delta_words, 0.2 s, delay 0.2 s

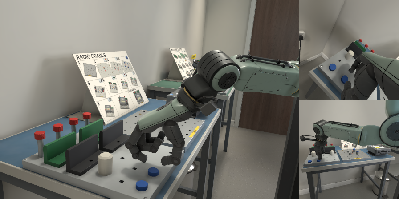R 24 290 526, 0 100 1, -97 0 25, 18, tips 22 30 128, 23 83 131, 8 53 90, -13 49 80. Base. Camera 1157, 1 24 97, 100 -5 0

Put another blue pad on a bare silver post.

R left 1 down 6 near 3 tipnear 1t500500500i500500500m500500500r500499499 B500500500
